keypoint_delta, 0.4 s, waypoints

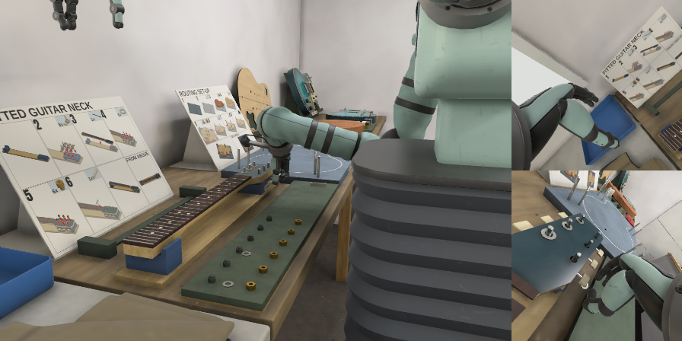R 63 310 1107, -4 100 -1, 37 2 93, 11, tips 15 23 91, 14 56 92, 5 37 62. L -227 -60 630, 0 100 0, 94 0 -34, 70, tips 12 2 105, 18 -80 105, 3 -81 105. Base. Camera 329, 0 24 97, 100 0 0

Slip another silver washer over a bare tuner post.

R498501483487499489493501508t499492500i499507500m500500500 L500500500t500500500i500500500m500500500 B500500500
